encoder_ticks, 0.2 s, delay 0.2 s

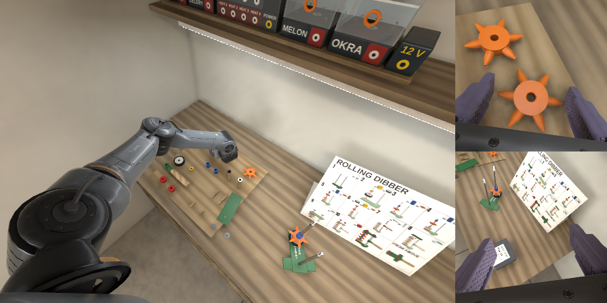R joints 145 64 -131 81 -65 55 -150, 542 -398 553, 30 66 -69, 94 -10 32, 94. L joints 52 53 -87 61 -46 -51 -13, 499 627 29, 16 69 -70, 97 -23 0, 90. Torso joints 672. Base. Camera 200 63 838, 32 52 -79, 85 -53 0
3694,2779,555,2965,1313,2669,336,94,2641,2656,1063,2745,1525,1470,1900,90,672,0,0,2048

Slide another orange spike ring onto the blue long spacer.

3693,2780,555,2966,1313,2668,337,94,2645,2665,1070,2762,1508,1463,1908,68,672,0,0,2048
